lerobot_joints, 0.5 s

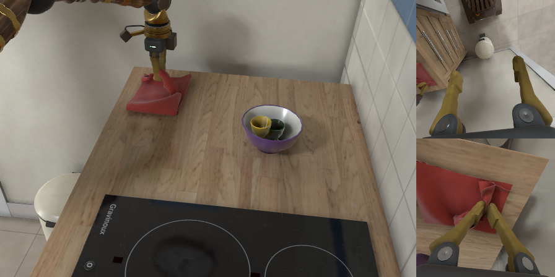R joints 107 3 -53 56 54 -70 48, 563 -474 32, -1 0 -100, 100 -9 -1, 2. L joints 151 -10 42 78 -14 -73 46, 428 -40 248, 0 1 -100, 0 100 1, 100. Torso joints 400. Camera -428 -702 640, 77 7 -63, 11 -99 3
{"right_j1.pos": 106.7, "right_j2.pos": 3.0, "right_j3.pos": -53.1, "right_j4.pos": 56.4, "right_j5.pos": 53.8, "right_j6.pos": -70.2, "right_j7.pos": 47.8, "right_grip.pos": 2, "left_j1.pos": 150.6, "left_j2.pos": -10.0, "left_j3.pos": 42.2, "left_j4.pos": 78.4, "left_j5.pos": -14.1, "left_j6.pos": -73.0, "left_j7.pos": 45.7, "left_grip.pos": 100, "t1.pos": 399.8}

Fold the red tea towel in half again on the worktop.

{"right_j1.pos": 105.9, "right_j2.pos": 3.3, "right_j3.pos": -52.6, "right_j4.pos": 55.9, "right_j5.pos": 54.0, "right_j6.pos": -69.5, "right_j7.pos": 48.0, "right_grip.pos": 0, "left_j1.pos": 150.5, "left_j2.pos": -10.0, "left_j3.pos": 42.2, "left_j4.pos": 78.4, "left_j5.pos": -14.1, "left_j6.pos": -73.1, "left_j7.pos": 45.7, "left_grip.pos": 100, "t1.pos": 399.8}
